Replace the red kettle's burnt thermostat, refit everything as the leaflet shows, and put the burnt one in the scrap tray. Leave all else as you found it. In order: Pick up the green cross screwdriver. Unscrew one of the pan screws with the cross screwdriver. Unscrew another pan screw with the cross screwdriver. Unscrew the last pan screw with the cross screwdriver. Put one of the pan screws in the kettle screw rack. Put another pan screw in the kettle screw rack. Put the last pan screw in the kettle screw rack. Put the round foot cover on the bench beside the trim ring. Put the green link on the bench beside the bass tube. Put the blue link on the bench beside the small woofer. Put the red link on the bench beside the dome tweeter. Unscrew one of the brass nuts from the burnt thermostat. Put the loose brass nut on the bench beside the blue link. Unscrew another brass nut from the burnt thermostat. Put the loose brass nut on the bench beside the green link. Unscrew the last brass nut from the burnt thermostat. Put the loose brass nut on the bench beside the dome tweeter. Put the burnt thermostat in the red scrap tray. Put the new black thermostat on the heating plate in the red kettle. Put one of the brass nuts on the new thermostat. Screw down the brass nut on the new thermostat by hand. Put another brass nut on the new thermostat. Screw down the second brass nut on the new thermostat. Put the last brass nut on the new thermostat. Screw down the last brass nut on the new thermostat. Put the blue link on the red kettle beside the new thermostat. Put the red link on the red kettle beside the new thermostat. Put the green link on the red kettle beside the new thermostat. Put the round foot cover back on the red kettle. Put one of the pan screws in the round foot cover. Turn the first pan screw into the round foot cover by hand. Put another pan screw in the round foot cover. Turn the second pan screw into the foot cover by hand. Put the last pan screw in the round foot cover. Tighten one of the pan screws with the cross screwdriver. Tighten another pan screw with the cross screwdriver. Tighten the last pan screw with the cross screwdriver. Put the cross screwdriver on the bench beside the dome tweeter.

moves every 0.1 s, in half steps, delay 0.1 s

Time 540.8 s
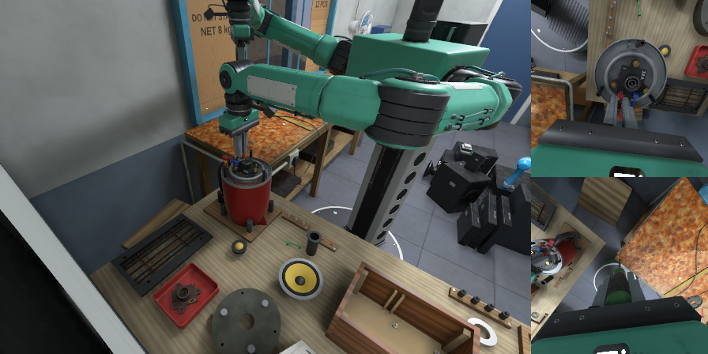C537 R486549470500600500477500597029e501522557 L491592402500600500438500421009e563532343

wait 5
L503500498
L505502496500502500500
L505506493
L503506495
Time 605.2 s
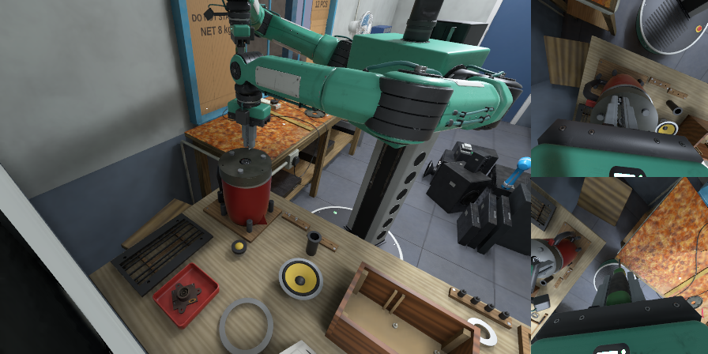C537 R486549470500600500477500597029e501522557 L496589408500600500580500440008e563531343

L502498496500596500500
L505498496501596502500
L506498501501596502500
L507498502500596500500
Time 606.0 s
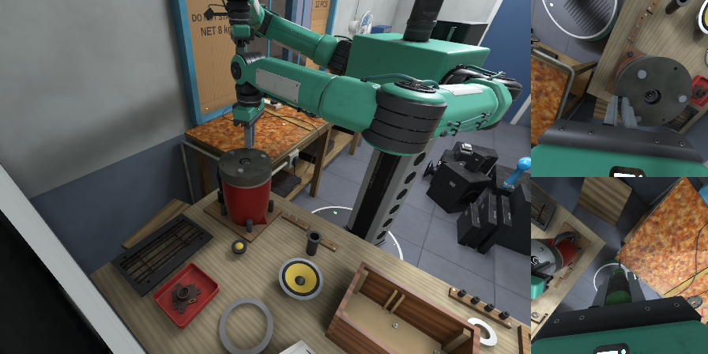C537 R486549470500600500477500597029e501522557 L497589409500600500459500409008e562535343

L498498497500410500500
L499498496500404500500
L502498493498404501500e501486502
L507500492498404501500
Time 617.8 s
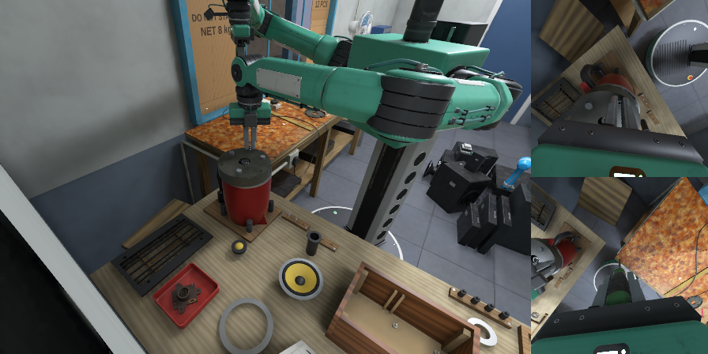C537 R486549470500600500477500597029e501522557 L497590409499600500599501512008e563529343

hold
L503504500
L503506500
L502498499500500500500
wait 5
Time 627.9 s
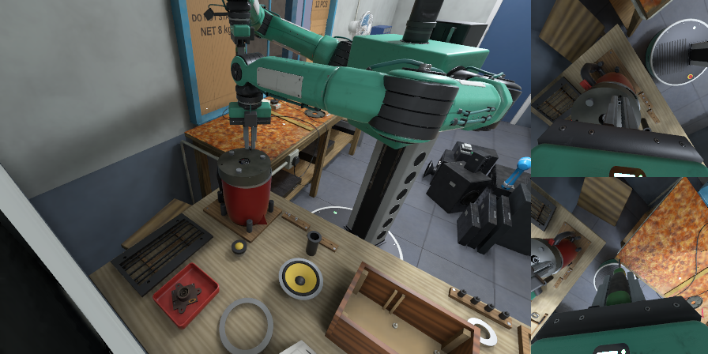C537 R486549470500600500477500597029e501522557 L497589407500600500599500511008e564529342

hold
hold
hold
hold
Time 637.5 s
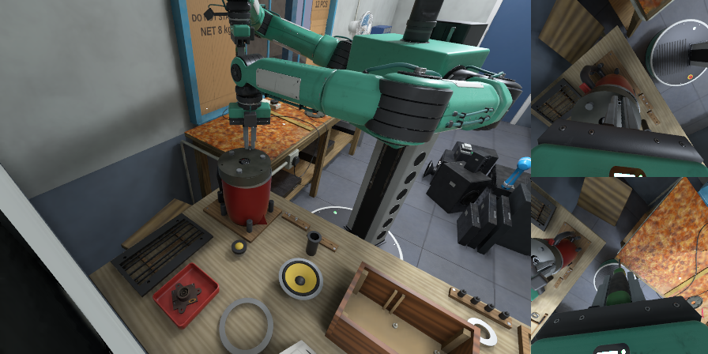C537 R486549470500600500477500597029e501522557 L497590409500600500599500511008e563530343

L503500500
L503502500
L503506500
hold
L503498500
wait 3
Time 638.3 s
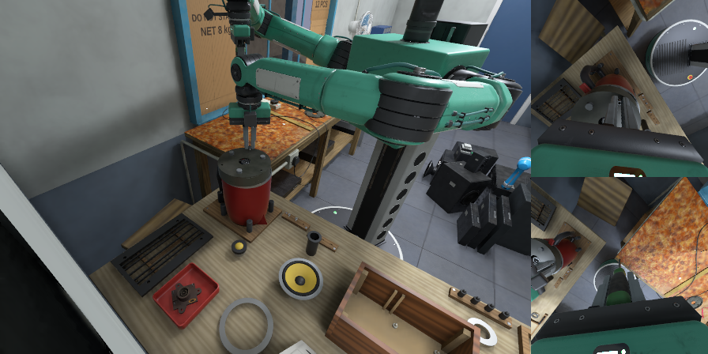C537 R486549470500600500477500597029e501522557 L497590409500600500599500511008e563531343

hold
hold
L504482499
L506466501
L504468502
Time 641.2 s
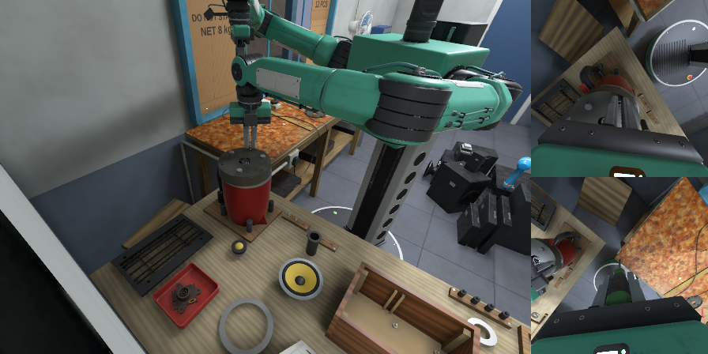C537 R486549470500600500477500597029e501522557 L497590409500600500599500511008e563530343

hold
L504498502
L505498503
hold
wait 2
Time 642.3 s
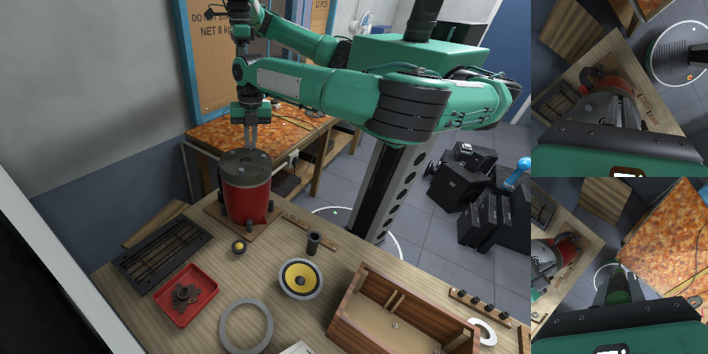C537 R486549470500600500477500597029e501522557 L497590410500600500599500511008e563531344

hold
L504498499
hold
hold
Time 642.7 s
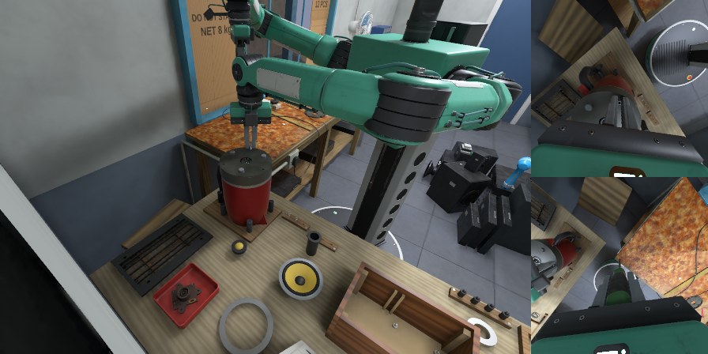C537 R486549470500600500477500597029e501522557 L497590410500600500599500511008e563530344

hold
L503500498
L503502498
L503506498
L503498498
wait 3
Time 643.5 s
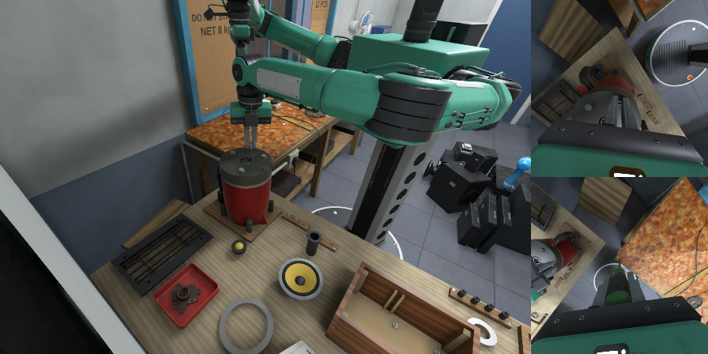C537 R486549470500600500477500597029e501522557 L497590410500600500599500511008e563531343

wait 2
L502500499500540500500
L503500498500580500500
L504500499500596500500
L506498498500590500500
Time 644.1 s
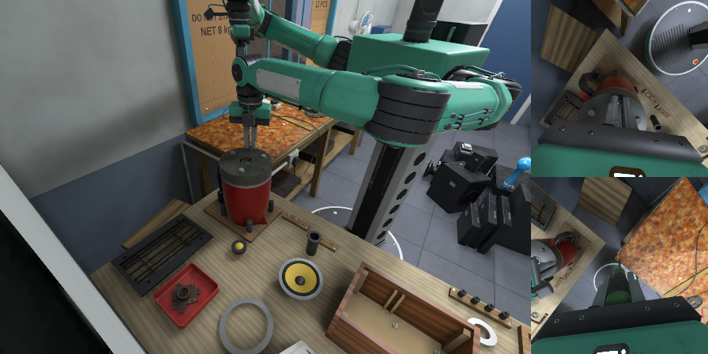C537 R486549470500600500477500597029e501522557 L497590410500600500596500472008e563532343

L506498498500556500500
L505498496500512500500
L503498498500462500500
L503498498500422500500
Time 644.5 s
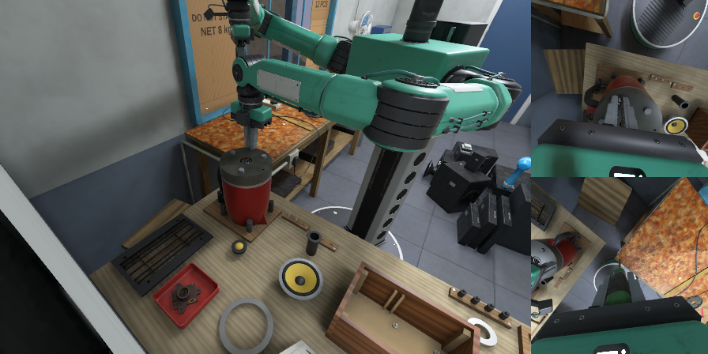C537 R486549470500600500477500597029e501522557 L498590409500600500584500446008e563533343

L503498498500406500500
L503500498500412500500
L503500498500444500500
hold
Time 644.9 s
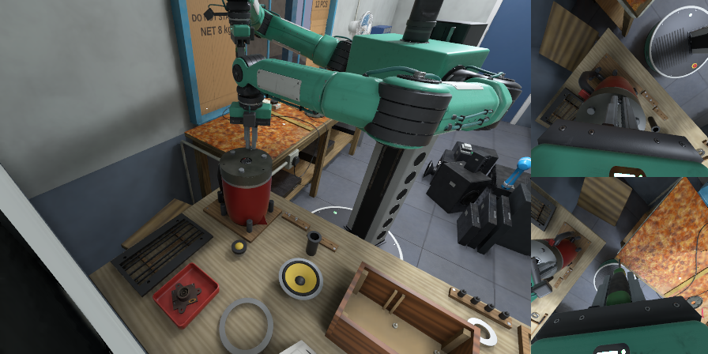C537 R486549470500600500477500597029e501522557 L498590410500600501600500507008e563531343

hold
hold
L503500498
L503504498
L503506498
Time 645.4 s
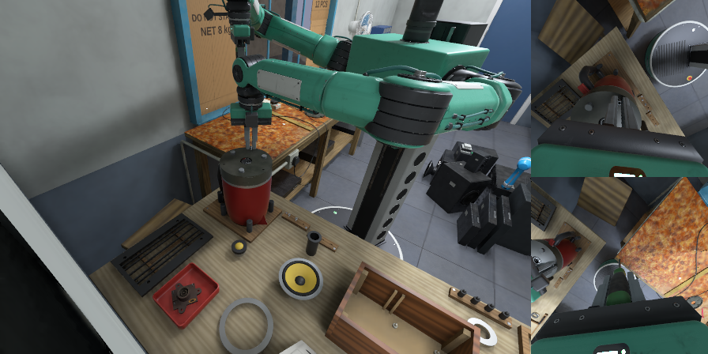C537 R486549470500600500477500597029e501522557 L498591409500600501599500511008e563532343

hold
hold
hold
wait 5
L504500499498544501500
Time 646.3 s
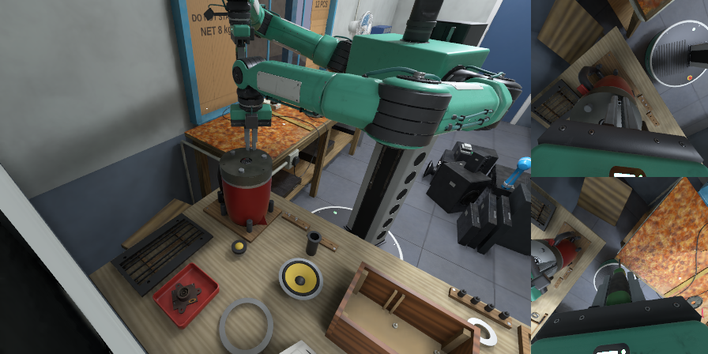C537 R486549470500600500477500597029e501522557 L498591409500600501599500511008e563532343

L503500500498590501500
L503500500500606500500
L502500499500606500500
L502500499500606500500
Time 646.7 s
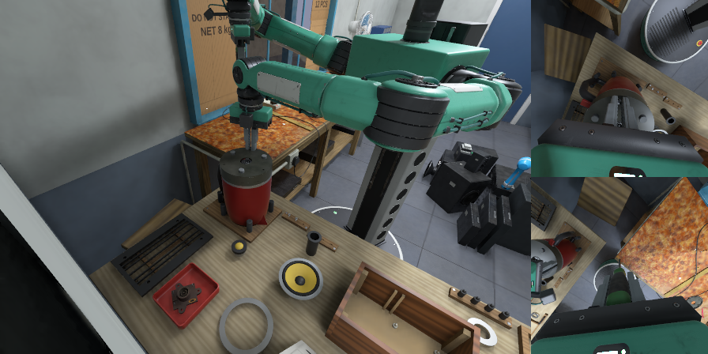C537 R486549470500600500477500597029e501522557 L498591409500600500587500450008e563534343

L502500499500606500500
L502500499498606501500
L500500500500606503500
L500500500501606502500
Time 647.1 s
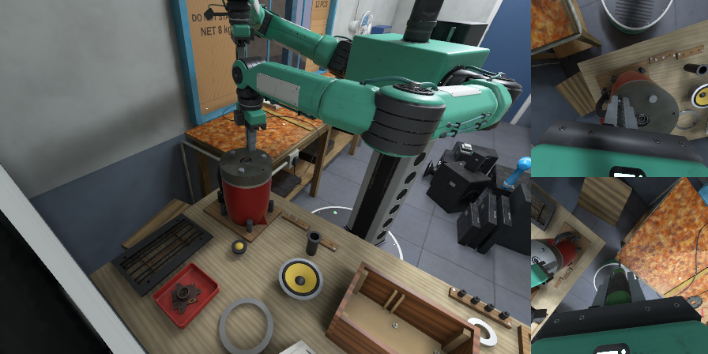C537 R486549470500600500477500597029e501522557 L498591409500600500524500403008e563536343

L503500500500604500500
L504498499500606500500
L504498499500606500500
L504498499500606500500
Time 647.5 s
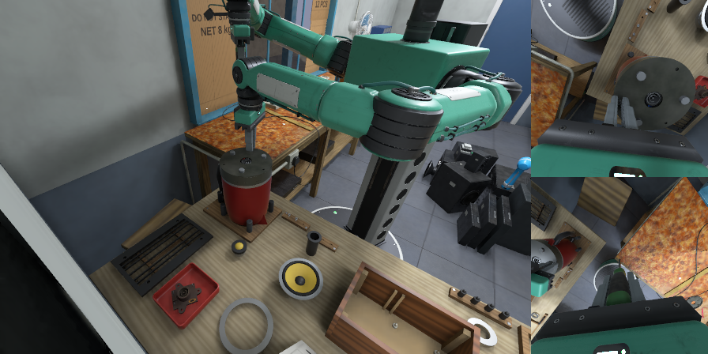C537 R485550470500600500477500597029e501522557 L497592409500600500447500415008e563538342

L504500499500606500500
L502500499500604500500
L502498499500606500500
L502498499500606500500
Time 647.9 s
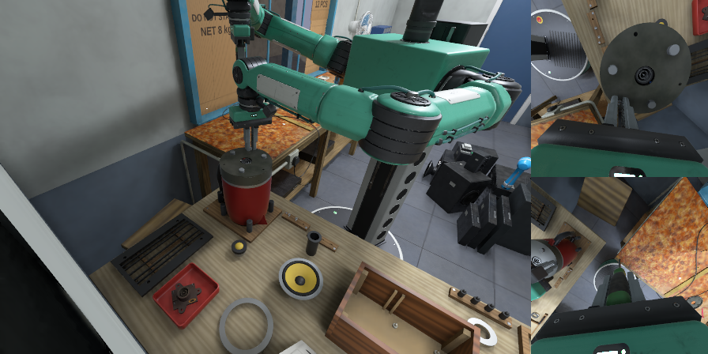C537 R486549470500600500477500597029e501522557 L497592409500600500402500480008e562539342

L503498500500606500500
L503498500500606500500
L504498499500606500500
L503498498500606500500
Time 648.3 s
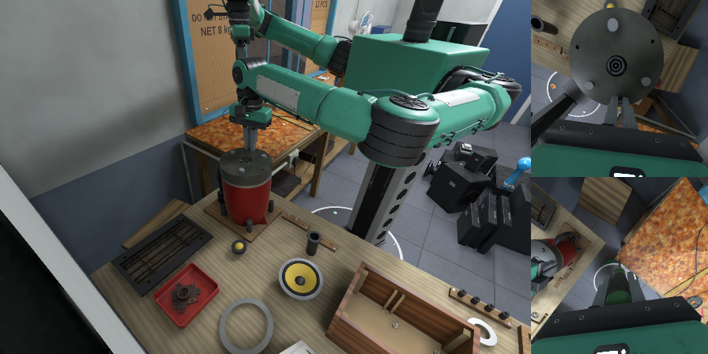C537 R485549470500600500477500597029e501522557 L497592409500600500418500557008e562541342

L503498498500604500500
L502498499500604500500
L502498499500604500500
L502498499498606501500
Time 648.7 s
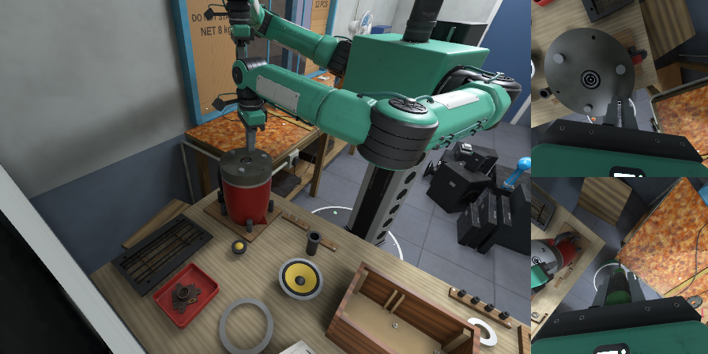C537 R486549470500600500477500597029e501522557 L497592409500600501483499599008e562542342

L504498499498600501500
L504498499500560500500
L503498498500522500500
hold
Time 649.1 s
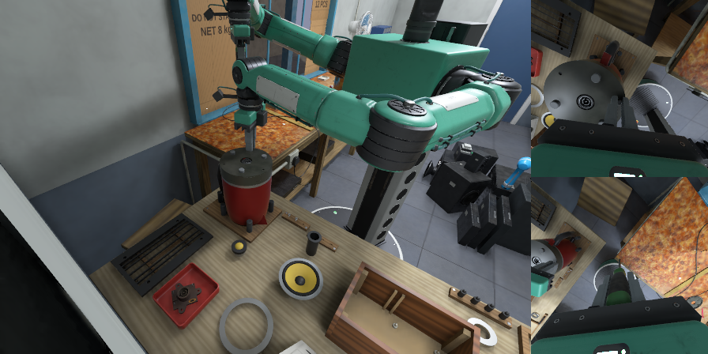C537 R486549470500600500477500597029e501522557 L497592409500600501540500592008e562542342

hold
L502498499500500500514
L502498499500500500507
hold
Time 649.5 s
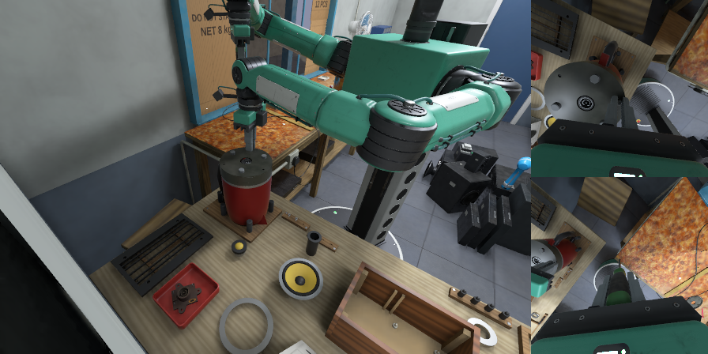C537 R486549470500600500477500597029e501522557 L497592409500600501540500592016e562542342

L504498499
hold
hold
hold
L504482499
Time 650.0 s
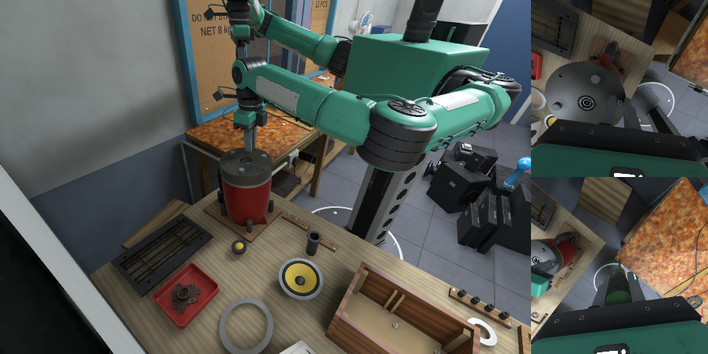C537 R486549470500600500477500597029e501522557 L497592409500600500540500592015e562542342

L507466497
L527464486
L550472470498496501500e530480463
L572482455500480500500
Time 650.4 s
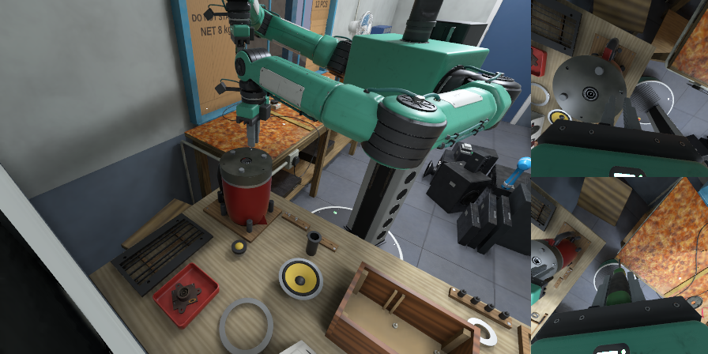C537 R485550470500600500477500597029e501522557 L503585406500600500539500592015e566538338

L585492450500462500500
L591498448500454500500
L592502449502454499500
L591510450502452499500
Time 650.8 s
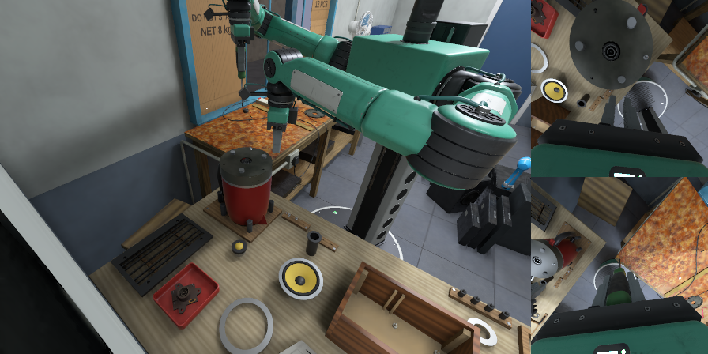C537 R486549470500600500477500597029e501522557 L521585395499600500509500600015e580538323

L584522451500452497500
L564550462500452497500
L542580476500452500500
L522598490500452500500
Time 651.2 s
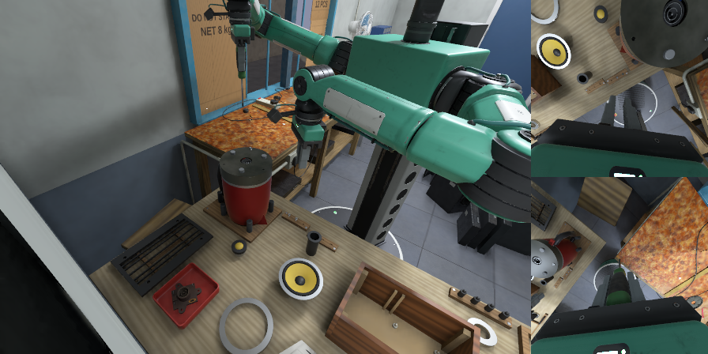C537 R486549470500600500477500597029e501522557 L535596387499600500473500596015e593544314

L509600495500454500500e504548499
L504602499500454500500e500550503
L504600499500454500500e501552502
L503596500500454500500
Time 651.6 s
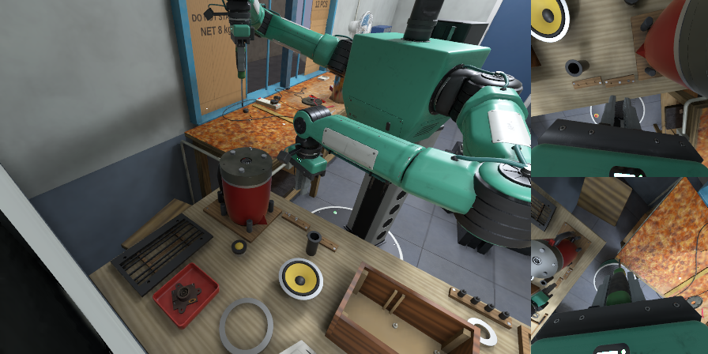C537 R486550470500600500477500597029e501522557 L536618386500600500441500581015e594555314

L500586500500454500500
L500572500501454502500
L500558503501454502500
L501542502500454500500
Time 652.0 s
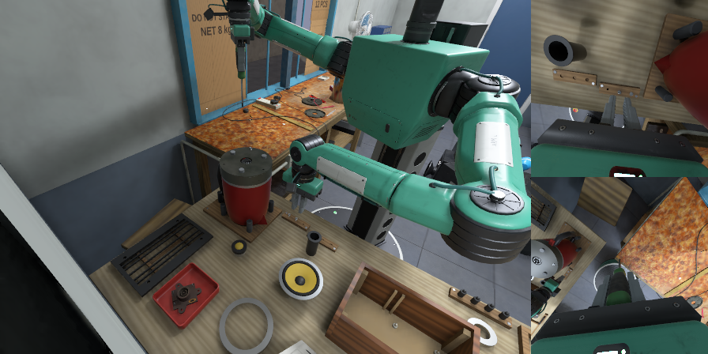C537 R486549470500600500477500597029e501522557 L535635386500600500417500555015e594565315

L503530500500456500500
L503514500500474503500
hold
L502498499500498500500
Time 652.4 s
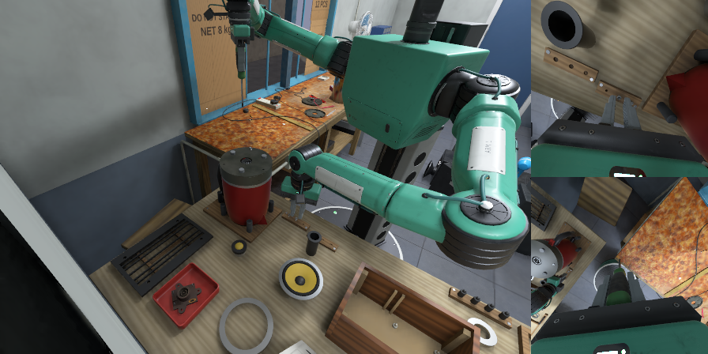C537 R486549470500600500477500597029e501522557 L536639387499600500407500537015e594569316

hold
hold
hold
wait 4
L503510498
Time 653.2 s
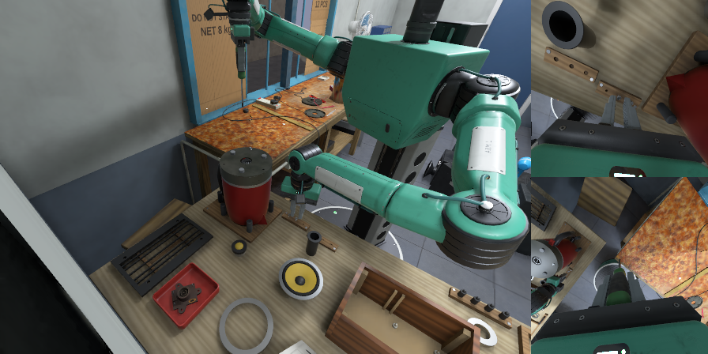C537 R486549470500600500477500597029e501522557 L535639386500600500407500536015e594569316

L503520498
L505518496
L505510496
L503504498
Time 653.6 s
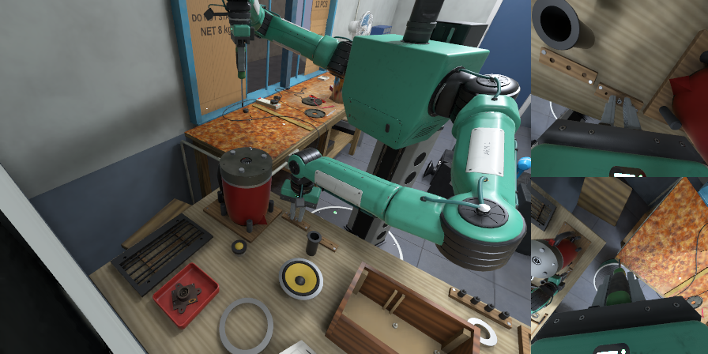C537 R486549470500600500477500597029e501522557 L536643386500600500407500536015e595570316

hold
L503500500500500500485
hold
hold
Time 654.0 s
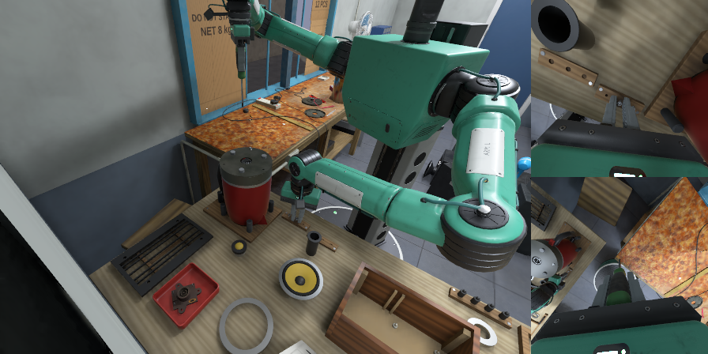C537 R486549470500600500477500597029e501522557 L536643386500600500407500536008e595570316

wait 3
L503490500
L503480498
L503462498
L503446498500494500500
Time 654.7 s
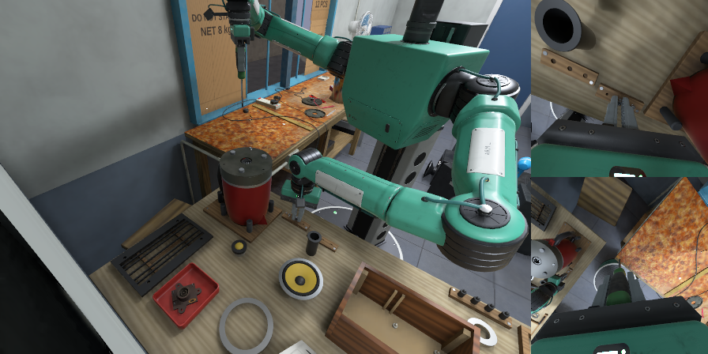C537 R486549470500600500477500597029e501522557 L536640385500600500407500536008e595568315

L503430498500464500500
L503416500500432500500
L501410502500418500500e498462494
L500406500500416500500
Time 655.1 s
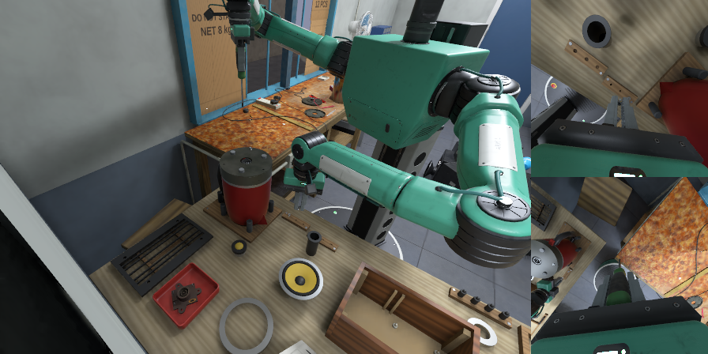C537 R486549470500600500477500597029e501522557 L536624385500600500400500502008e595561313

L497404500500414500500
L498406501500414500500
L498404501500416500500
L498404501500416500500
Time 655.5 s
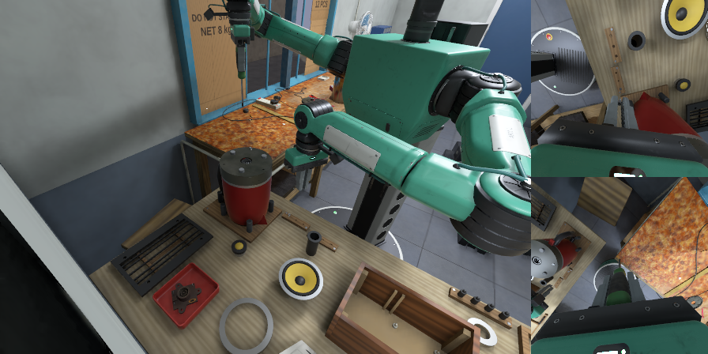C537 R486550470500600500477500597029e501522557 L535604385500600500419500441008e594553313

L490410503500414500500
L475422504500414500500e478452515
L450444502500414500500
L426470500500414500500
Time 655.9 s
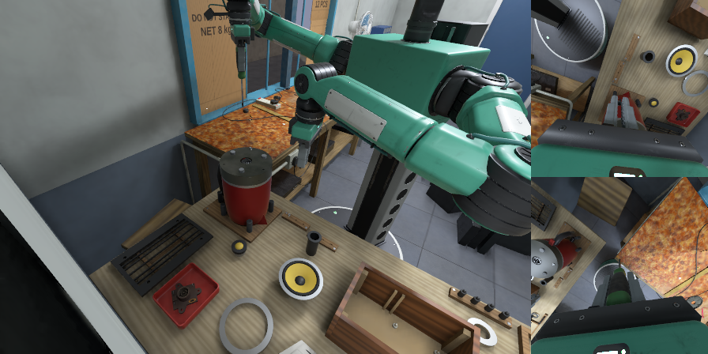C537 R486549470500600500477500597029e501522557 L531585386500600500472500404008e589543316

L413488500500414500500
L410496503500414500500
L409498501500414503500
L406496501500414503500
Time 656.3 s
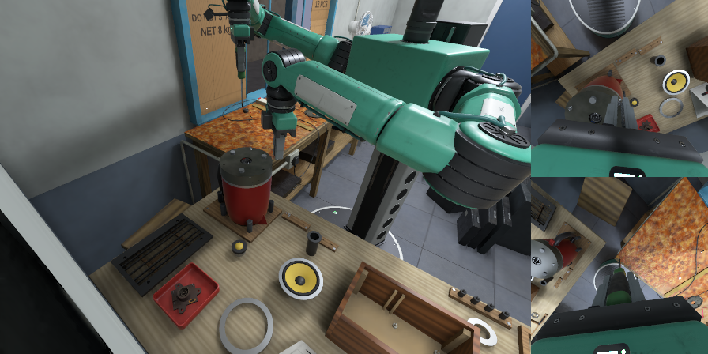C537 R485550470500600501477500597029e501522557 L512583386501600500536500407008e578541325

L406496501498414501500
L410500503498416501500
L416504503500416503500
L424504502500416503500
